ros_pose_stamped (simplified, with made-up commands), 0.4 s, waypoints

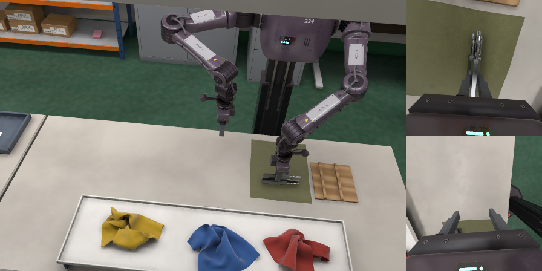R 379 -270 1003, 0 0 -100, -100 0 0, 70. L 489 -15 848, 0 0 -100, 100 4 0, 18. Base. Camera 1524 -283 2130, -69 -4 -72, -9 100 3
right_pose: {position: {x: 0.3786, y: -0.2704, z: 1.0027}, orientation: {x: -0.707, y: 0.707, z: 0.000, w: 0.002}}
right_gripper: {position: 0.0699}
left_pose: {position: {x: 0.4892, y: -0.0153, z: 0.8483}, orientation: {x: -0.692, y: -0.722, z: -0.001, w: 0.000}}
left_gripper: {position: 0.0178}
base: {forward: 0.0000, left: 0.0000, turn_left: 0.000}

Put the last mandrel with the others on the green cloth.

right_pose: {position: {x: 0.3785, y: -0.2695, z: 1.0030}, orientation: {x: -0.707, y: 0.707, z: -0.001, w: 0.001}}
left_pose: {position: {x: 0.4885, y: -0.0144, z: 0.8457}, orientation: {x: -0.692, y: -0.722, z: -0.001, w: -0.001}}
left_gripper: {position: 0.0091}
base: {forward: 0.0001, left: 0.0000, turn_left: 0.000}
